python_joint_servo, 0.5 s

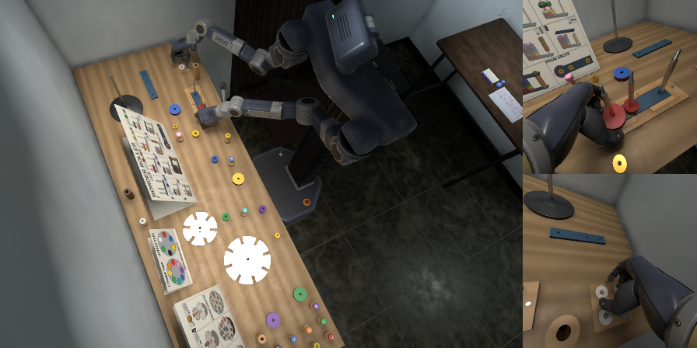R joints 85 37 -34 61 44 -62 -25, 382 -641 49, 10 15 -98, 84 -54 0, 25, tips 15 19 125, 15 75 125, 6 44 74, -10 40 66, -21 39 60. L joints -92 56 85 48 -65 -28 44, 384 -328 36, -6 -42 -91, -99 13 0, 43, tips 15 -7 124, 15 -86 125, 6 -43 74, -10 -41 64, -22 -39 59. Torso joints 652. Base. Camera 656 430 1393, -26 -26 -93, -89 44 13
right.servo_j([1.484, 0.639, -0.593, 1.061, 0.768, -1.081, -0.441])
right.gripper.move(0.025)
right.move_thumb(0.015, 0.019, 0.125)
right.move_index(0.015, 0.075, 0.125)
right.move_middle(0.006, 0.044, 0.074)
right.move_ring(-0.010, 0.040, 0.066)
right.move_little(-0.021, 0.039, 0.060)
left.servo_j([-1.599, 0.977, 1.475, 0.841, -1.136, -0.490, 0.774])
left.gripper.move(0.043)
left.move_thumb(0.015, -0.007, 0.124)
left.move_index(0.015, -0.086, 0.125)
left.move_middle(0.006, -0.043, 0.074)
left.move_ring(-0.010, -0.041, 0.064)
left.move_little(-0.022, -0.039, 0.059)
torso.move(0.652)
base.move(0.000, 0.000, 0.000)

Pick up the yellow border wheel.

right.move_thumb(0.015, 0.020, 0.125)
right.move_index(0.015, 0.074, 0.126)
right.move_middle(0.007, 0.044, 0.074)
right.move_little(-0.021, 0.039, 0.059)
left.servo_j([-1.686, 1.084, 1.474, 1.059, -1.060, -0.651, 0.607])
left.move_thumb(0.014, -0.007, 0.124)
left.move_middle(0.006, -0.044, 0.074)
left.move_ring(-0.010, -0.040, 0.065)
left.move_little(-0.021, -0.039, 0.058)
